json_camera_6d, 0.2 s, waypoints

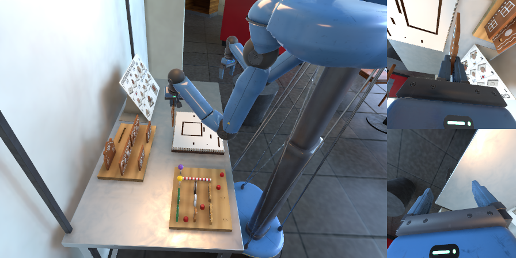R 226 -374 1525, -7 76 65, -76 38 -52, 94. L -107 -136 1164, -14 40 90, -99 0 -16, 12. Base. Camera 872, 7 -76 -65
{"right": {"position": [0.226, -0.374, 1.525], "rotation": [0.644, 0.531, -0.551, -0.762, 0.379, -0.525], "gripper": 0.094}, "left": {"position": [-0.107, -0.136, 1.164], "rotation": [0.065, 0.915, -0.399, -0.988, 0.002, -0.156], "gripper": 0.012}, "base": [0.000, 0.000, 0.000]}

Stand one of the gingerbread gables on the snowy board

{"right": {"position": [0.226, -0.374, 1.525], "rotation": [0.644, 0.531, -0.551, -0.762, 0.379, -0.525], "gripper": 0.094}, "left": {"position": [-0.070, -0.122, 1.186], "rotation": [0.009, 0.905, -0.426, -0.997, -0.025, -0.076], "gripper": 0.000}, "base": [0.000, 0.000, 0.000]}
